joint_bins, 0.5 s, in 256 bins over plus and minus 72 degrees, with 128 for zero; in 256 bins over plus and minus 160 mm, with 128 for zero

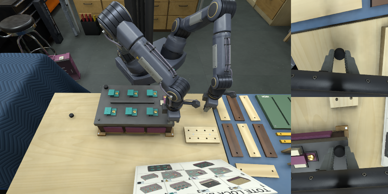R joints 9 30 11 95 -30 60 -38, 488 -249 146, 0 1 -100, 81 -58 0, 23. L joints -27 58 -10 82 -14 48 71, 521 16 44, 1 0 -100, 63 -78 1, 23. Torso joints 530. Base. Camera 692 -527 770, -49 33 -81, 57 82 -1

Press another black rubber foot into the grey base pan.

128 126 129 127 129 131 127 74 107 111 131 144 128 135 148 0 128 128 128 128
